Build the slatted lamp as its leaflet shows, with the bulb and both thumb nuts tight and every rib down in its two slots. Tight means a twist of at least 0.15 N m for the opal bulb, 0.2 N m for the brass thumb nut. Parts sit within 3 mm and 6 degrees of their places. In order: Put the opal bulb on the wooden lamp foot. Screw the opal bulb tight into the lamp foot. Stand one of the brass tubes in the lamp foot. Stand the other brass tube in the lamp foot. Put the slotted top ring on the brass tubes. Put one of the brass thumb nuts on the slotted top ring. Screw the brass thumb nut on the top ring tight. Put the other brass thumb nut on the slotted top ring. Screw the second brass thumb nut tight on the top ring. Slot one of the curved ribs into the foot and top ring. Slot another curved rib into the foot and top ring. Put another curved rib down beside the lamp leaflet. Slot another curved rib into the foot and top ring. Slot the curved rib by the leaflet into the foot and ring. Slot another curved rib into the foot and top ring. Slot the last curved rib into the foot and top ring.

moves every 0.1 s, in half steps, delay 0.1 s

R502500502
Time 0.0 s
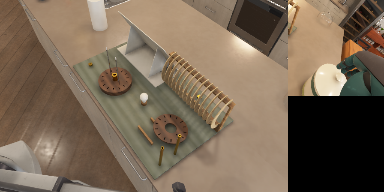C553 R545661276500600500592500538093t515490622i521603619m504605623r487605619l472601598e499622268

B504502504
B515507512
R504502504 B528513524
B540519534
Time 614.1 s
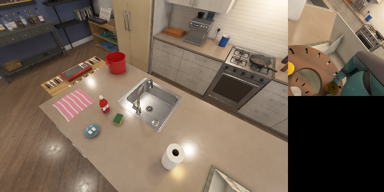C550 R626690183500600500522500598009t515526622i516567623m507533575r492529568l483531559e625649132

Rt487502500i512498500m500501503r500501504l500500503
Rt485507500i513494499m500501503
Rt490509500i509493499m500501503r500501503l500501502
Rt498509500i502492499l500501502
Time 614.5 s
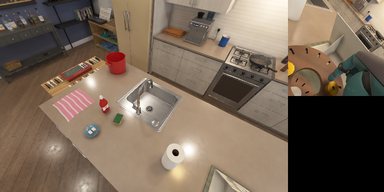C550 R626690183500600500522500598003t499530622i530563623m507534578r492530572l483531562e625649132

Rt505510499i496490498
Rt509511499i494489497m499500501
Rt509507500i495492498r499500501l500500501
Ri495493498m500500502
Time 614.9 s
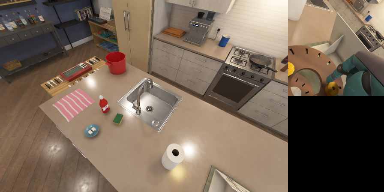C550 R626690183500600500522500598000t502535622i528559622m506535580r492530573l482532564e625649133

Rt510505498i495493498
Rt510505498i494493498r500500501
Rt511505498i494493498
Rt511506498i493492498
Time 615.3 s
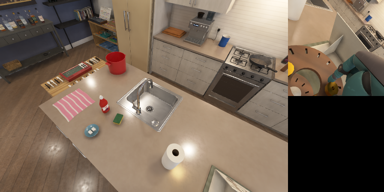C550 R626690183500600500522500598001t506532622i523563623m507535581r491530574l482532564e625649133

Rt511507497i494491497l500500501
Rt511508497i495490498
hold
R502500501t504498500i497501500
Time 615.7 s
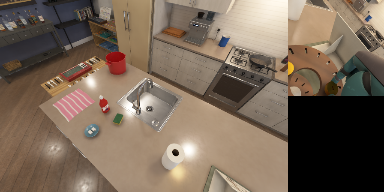C550 R627690183500600500522500598004t513530622i516564623m507535581r491530575l482532565e625649132

Rt503495500i499504501
Rt501495500i500505501
Rt497497500i505503501
Rt490501500i511499501
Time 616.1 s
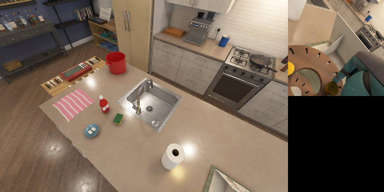C550 R626690183500600500521500598011t512525622i518568623m507535581r491530575l482532565e625649132

Rt486505500i514495500
Rt487507500i512493499
Rt494508500i505492499
Rt503510499i498491498
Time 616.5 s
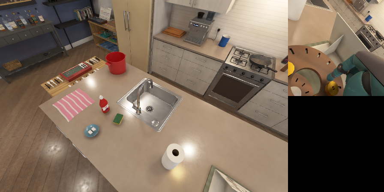C550 R626690183500600500522500598002t499531622i532562622m507535581r491530575l482532565e625649132

Rt508511498i493489497
Rt510508499
Ri495493498
Rt509506499i495493498
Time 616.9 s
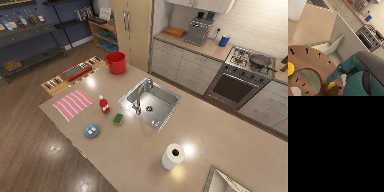C550 R626690184500600500521500598000t502535622i528559622m507535581r491530575l482532565e625649133

Rt509506498i494493498
Rt510506498i494493498
Rt510506497i493492497
Rt510507497i494491498
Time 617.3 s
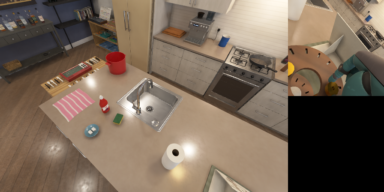C550 R626690183500600500521500598002t508532622i523563623m507535581r491530575l482532565e625649132

Rt509508497i494491498
Rt508509497
Rt503499500i497501500
Rt501496499i499504500
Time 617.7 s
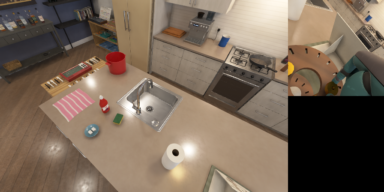C550 R626690183500600500522500598005t515529622i516564622m507535581r491530575l482532565e625649132

Rt500495500i500505501
Rt497496500i502504501
Rt492499500i508501501
Rt487504500i513496500
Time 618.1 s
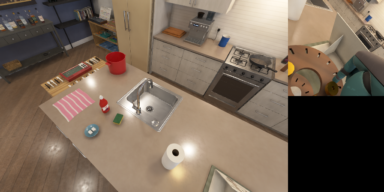C550 R626690183500600500522500598012t512525622i518569623m507535581r491530575l482532565e625649132

Rt486507500i514493499
Rt491508500i508492499
Rt499509499i500491498
Rt506511499i495490498
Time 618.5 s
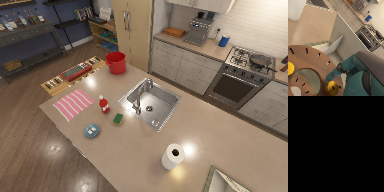C550 R626690183500600500522500598000t499533622i531560622m507535581r491530575l482532565e625649132

Rt509511498i494489497
Rt508506499i495493498
Rt508505499
Rt509505499i495494498
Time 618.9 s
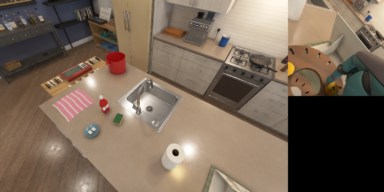C550 R626690183500600500521500598000t503535622i528559622m507535581r491530575l482532565e625649133

Rt509505498i494494498
Rt510505498i493493498
Rt510506498i493493498
Rt510508497i494492498
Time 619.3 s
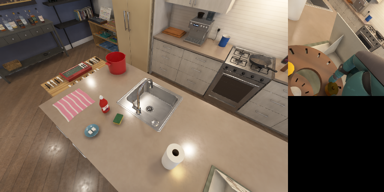C550 R626690183500600500521500598002t508531622i522563623m507535581r491530575l482532565e625649132

Rt509509497i495491498
Rt508510497
Rt503498500i498502500
Rt501495500i499505501
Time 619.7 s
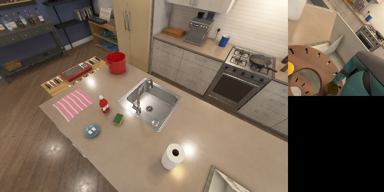C550 R626690183500600500521500598005t514529623i516564622m507535581r491530575l482532565e625649132

Ri501505501
Rt494497500i505503501
Rt488502499i511498500
Rt485506499i514494499
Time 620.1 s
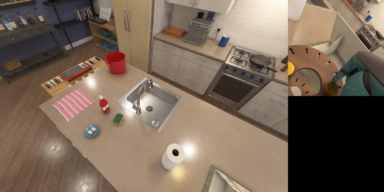C550 R626690183500600500522500598011t509525622i521568623m507535581r491530575l482532565e625649132

Rt489508500i511492499
Rt496509500i504493499
Rt504510499i497491498
Rt508511498i493489497
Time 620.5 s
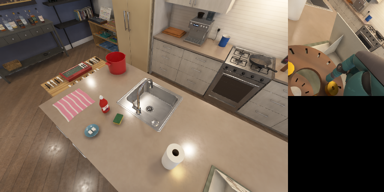C550 R626690183500600500522500598000t500534622i530559622m507535582r491530575l482532565e625649132

Rt509507499i494492498
Rt508505499
Rt509505499i496494498
Rt509505498i495493498
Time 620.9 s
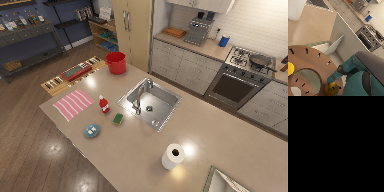C550 R626690183500600500521500598000t503534622i527559622m507535581r491530575l482532565e625649133

Rt510506498i494493498
Rt510506498i493493498
Rt511507498i494492498
Rt510508497i494491498
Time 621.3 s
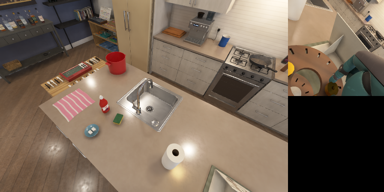C550 R626690183500600500521500598003t509530622i521563623m507535581r491530575l482532565e625649132

Rt509510497
Rt504499500i497501500
Rt503497499i499505500
Rt502496499i500506500
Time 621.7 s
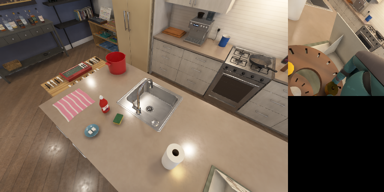C550 R626690183500600500521500598008t514527623i516565623m507535581r491530575l482532565e625649132

Rt497497500i503504501
Rt490500500i509500501
Rt485504500i513495500
Rt486508500i513492499
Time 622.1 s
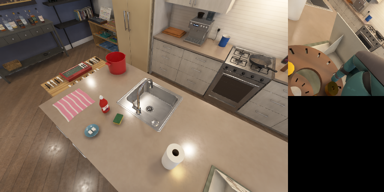C550 R626690183500600500522500598010t506526622i524567624m507535581r491530575l482532565e625649132

Rt493508500i507492499
Rt502510499i500491498
Rt508511499i494489498
Rt509511498i494490497
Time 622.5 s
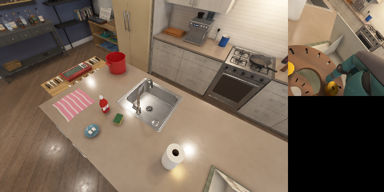C550 R626690183500600500522500598000t501535622i530558622m507535582r491530575l482532565e625649133

Rt508506499i494493498
Rt508506499
Rt509505499i494494499
Rt510505498i494493498
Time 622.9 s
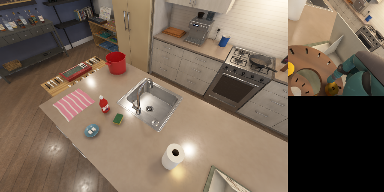C550 R626690183500600500521500598000t503534622i527560622m507535581r491530575l482532565e625649133

Rt511506498i494493498
Rt511507497i494492497
Rt511508497i495491498
Rt510509497i495491498
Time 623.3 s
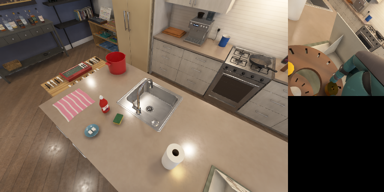C550 R626690183500600500522500598004t510530622i519564623m507535581r491530575l482532565e625649132

R502500501
Rt503497500i498503500
Rt502495500i500506501
Rt500495500i502505501
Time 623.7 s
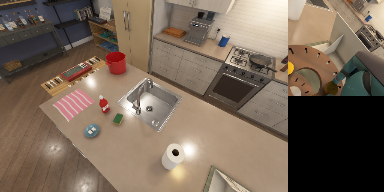C550 R626690183500600500521500598010t514526622i516567623m507535581r491530575l482532565e625649132

Rt494498500i507502501
Rt487503499i512497500
Rt485507499i514493499
Rt490508500i510492499
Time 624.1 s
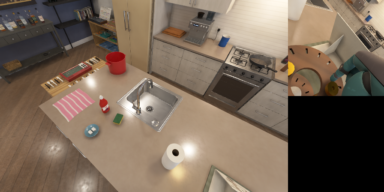C550 R626690183500600500522500598006t501529622i530564623m507535581r491530575l482532565e625649132

Rt498509500i502492499
Rt505510499i495490498
Rt509511498i493489497
Rt509507500i495492498
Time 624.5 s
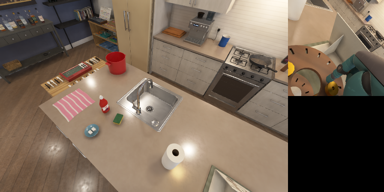C550 R626690183500600500522500598000t501535622i529559622m507535581r491530575l482532565e625649132

Rt508506499i495493498
Rt509505499i495493498
Rt510505498i494493498
Rt511505498i494493498
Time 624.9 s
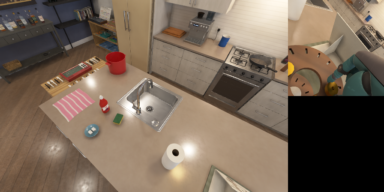C550 R626690183500600500522500598000t504533622i525561623m507535581r491530575l482532565e625649133

Rt511506498i493492498
Rt512507497i494492497
Ri495491497
Rt509509497
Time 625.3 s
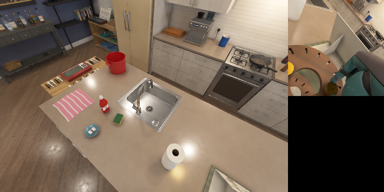C550 R627690183500600500522500598004t511530622i518563623m507535581r491530575l482532565e625649132

Rt504498500i497502500
Rt503495500i499505501
Rt502495500i500506501
R502500501t497497500i504503501
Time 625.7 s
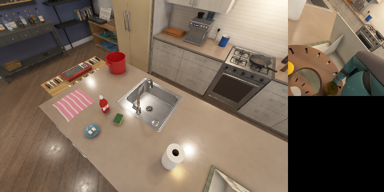C550 R626690183500600500521500598011t514525622i516568623m507535581r491530575l482532565e625649132

Rt490501500i510499501
Rt485505500i514494499
Rt487508500i513493499
Rt494509500i505492499
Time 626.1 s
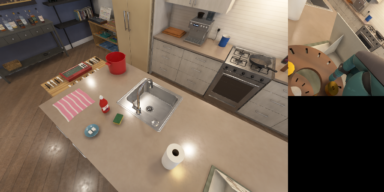C550 R626690183500600500522500598004t499530622i531563623m507535581r491530575l482532565e625649132

Rt503510499i498491498
Rt508511499i493489498
Rt510508499
hold
